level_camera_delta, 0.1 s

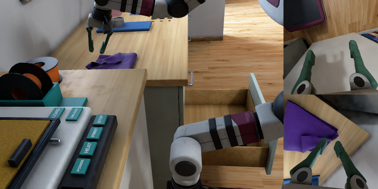R -203 388 972, -31 95 5, -95 -31 -9, 22. L 52 647 433, 0 100 0, -14 0 -99, 100. Camera 1239, -5 53 85, 100 9 0

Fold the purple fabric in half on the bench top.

R512502506496516495510 L500500500
